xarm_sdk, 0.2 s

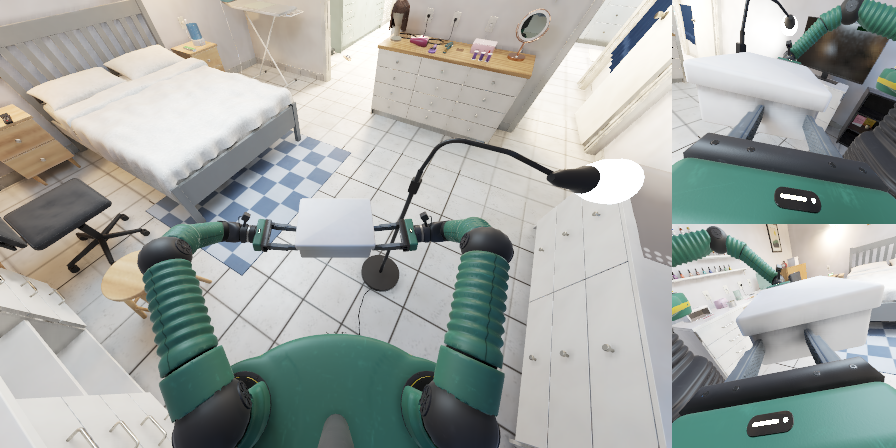R 542 -140 890, 0 98 -18, 100 0 0, 69. L 542 144 890, 0 -98 -18, -100 0 0, 68. Base. Head 0 54. Camera 108 0 1590, 58 0 -82, 0 -100 0
right.set_servo_cartesian([542.3, -139.9, 889.9, -179.2, -79.7, 89.3])
right.set_gripper_position(531)
left.set_servo_cartesian([541.8, 144.0, 889.9, 179.8, -79.7, -89.8])
left.set_gripper_position(525)
base.move(0.0, 0.0, 0.0)
head.move(-0.1, 54.4)

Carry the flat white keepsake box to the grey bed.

right.set_servo_cartesian([540.8, -129.5, 890.9, -179.8, -80.0, 90.9])
left.set_servo_cartesian([541.0, 133.9, 891.0, 180.1, -79.9, -90.9])
base.move(0.9, 1.6, 1.3)
head.move(0.0, 54.4)
